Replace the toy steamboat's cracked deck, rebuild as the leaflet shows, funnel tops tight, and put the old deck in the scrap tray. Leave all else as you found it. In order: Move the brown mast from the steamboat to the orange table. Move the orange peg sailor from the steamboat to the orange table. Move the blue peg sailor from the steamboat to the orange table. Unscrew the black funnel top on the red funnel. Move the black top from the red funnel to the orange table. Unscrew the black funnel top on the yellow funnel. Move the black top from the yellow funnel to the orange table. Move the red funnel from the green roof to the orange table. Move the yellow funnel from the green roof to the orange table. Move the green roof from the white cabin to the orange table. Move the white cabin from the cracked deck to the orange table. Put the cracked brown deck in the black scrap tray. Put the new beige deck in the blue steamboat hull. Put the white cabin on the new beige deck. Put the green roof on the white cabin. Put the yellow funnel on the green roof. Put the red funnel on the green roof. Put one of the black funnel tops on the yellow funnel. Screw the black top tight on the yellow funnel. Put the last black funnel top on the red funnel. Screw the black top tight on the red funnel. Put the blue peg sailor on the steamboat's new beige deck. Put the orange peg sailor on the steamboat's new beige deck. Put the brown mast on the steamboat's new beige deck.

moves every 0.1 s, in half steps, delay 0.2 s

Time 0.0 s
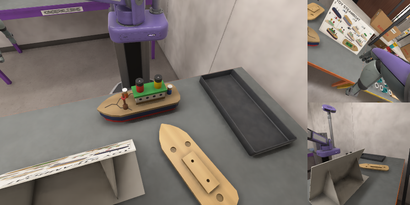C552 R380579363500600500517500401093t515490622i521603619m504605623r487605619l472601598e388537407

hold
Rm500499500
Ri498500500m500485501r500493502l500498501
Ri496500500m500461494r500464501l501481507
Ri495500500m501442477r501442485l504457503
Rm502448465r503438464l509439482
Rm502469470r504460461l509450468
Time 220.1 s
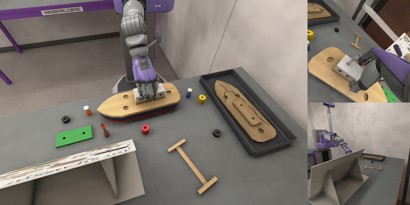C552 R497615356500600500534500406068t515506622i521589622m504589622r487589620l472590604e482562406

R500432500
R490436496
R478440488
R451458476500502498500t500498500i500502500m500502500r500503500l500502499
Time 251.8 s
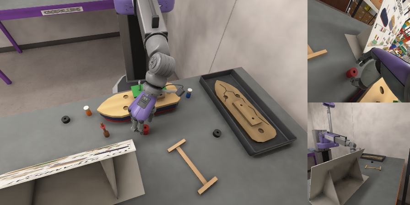C552 R493632324500600501440500420044t515518622i524577623m506577623r492532578l482532570e502576373

hold
R498510502498500498500
R498524502
R498528502
R498524502t500502500i500498500m500498500
R498514502t500505500i500495500m500495500
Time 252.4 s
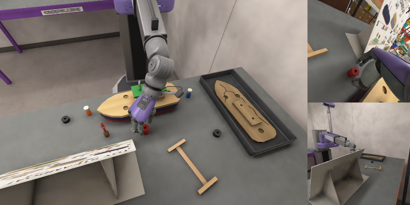C552 R493635324500600500440500420044t515518622i524577623m506577623r492532578l482532570e502580373

R498506502t500505500
Rt500505500i500496500m500495500
Rt500504500i500497500m500495500
Rt500505500i500497500m500495500
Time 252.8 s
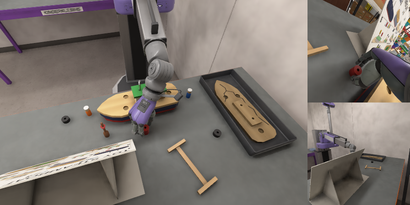C552 R493638324500600500440500420034t515523622i524572623m506572623r492532578l482532570e502582373

Rt500505500i500497500m500495500
Rt500505500i500497500m500495500
Rt500500499i500497500m500499500
Ri500497500
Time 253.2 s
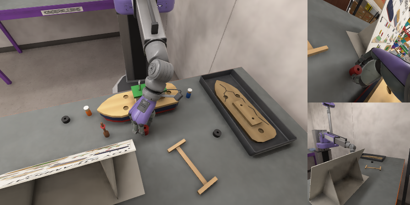C552 R493638324500600500440500420026t515527623i524569623m506567623r492532578l482532570e502582373

Rt500500499i500496500m500500499
Ri500496500
Rt500504499i499500500m500498499
Rt501511497i499498499m500494498r500499497l501500498
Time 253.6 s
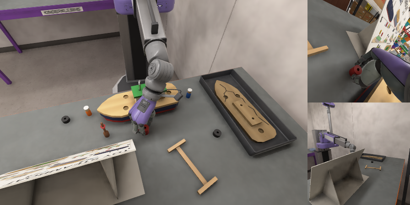C552 R493638324500600500440500420026t515525622i524566623m506567623r492532578l482532570e502582373

Rt502516496i499495499m500492498r500499496l502499496
Rt501513497m500493498r500499496
R500488502t501511497i499494499r500499496l502499496
R499470504r500499496l501499496
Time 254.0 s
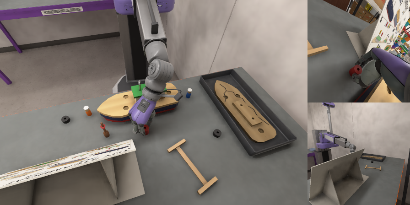C552 R493638324500600500440500420023t515528622i524567623m506566623r492531575l483531567e502582373

R497444508500494500500r500499496
R495416517500486500500r500499496l501500496
R494398527500476502500r500499496l501500496
R491394541498466502500t501512497m500493498r500499496
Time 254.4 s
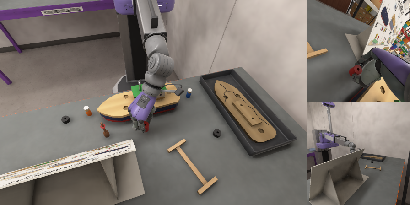C552 R493628325500600500443500418023t515528622i523566623m506566623r492529571l483530562e501573375

R488398551498456502500t501514495i499493498m500492497r500499496l500500497
R486400561498448502500t501516495i499492498m499491497r500499496
R487406567498442500500r500500496
R485412570498438500500l500501499
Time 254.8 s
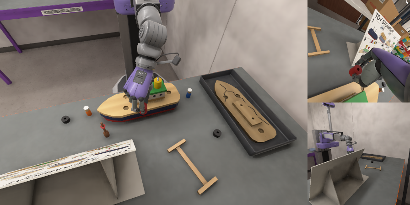C552 R491607335499600498469498405023t515528622i523566623m506566623r492528567l483530558e493556388

R487422571498436500500
R485432570498436500500
R486460561498444500500
R491496543498462500500
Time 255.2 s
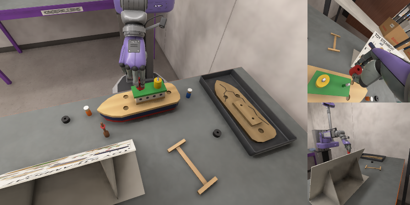C552 R489592348499600496511496401023t515528622i524566623m505566623r492529565l483531556e481544403

R494522523500478498500
R496528510t501513496i499494499m501493498r499500498
R498518502t501511497i499495499m501494498
R500508502
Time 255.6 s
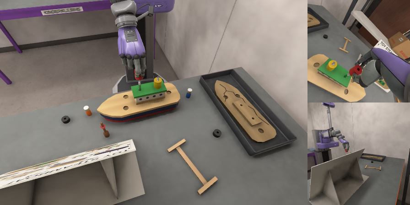C552 R488593354500600495530496405023t515528622i524566623m506566623r492529564l483531556e476545407

hold
hold
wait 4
R498500500498500502500
R500500500495500503500
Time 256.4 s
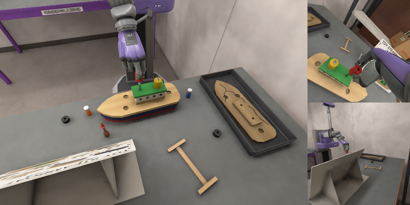C552 R488595354500600496530496405023t515528622i523566623m506566623r492528564l483531556e476546407

R500502502495500503500
R500506502
R500510502
R500510500498500500500
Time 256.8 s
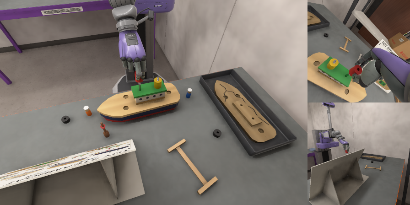C552 R488595354499600493530494405023t515528622i523566623m506566623r492528564l483531556e476547408

R500510502
R498510502
R498510502
R500510502
